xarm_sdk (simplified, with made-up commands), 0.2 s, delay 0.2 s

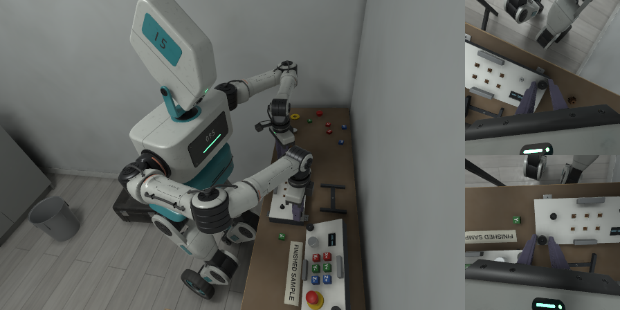R 444 19 53, 0 0 -100, -14 99 0, 32. L 286 237 53, 0 0 -100, -78 63 0, 32. Base. Camera 664 -516 868, -48 57 -67, 84 53 -16
right.set_servo_cartesian([444.1, 19.1, 52.6, 180.0, -0.1, -172.2])
right.set_gripper_position(211)
left.set_servo_cartesian([286.1, 236.7, 53.1, 179.9, 0.1, -128.8])
left.set_gripper_position(210)
base.move(0.0, 0.0, 0.0)

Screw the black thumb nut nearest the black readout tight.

right.set_servo_cartesian([444.5, 19.0, 52.5, 179.9, -0.1, -135.5])
right.set_gripper_position(85)
left.set_servo_cartesian([286.2, 236.8, 53.1, 180.0, 0.0, -92.3])
left.set_gripper_position(84)
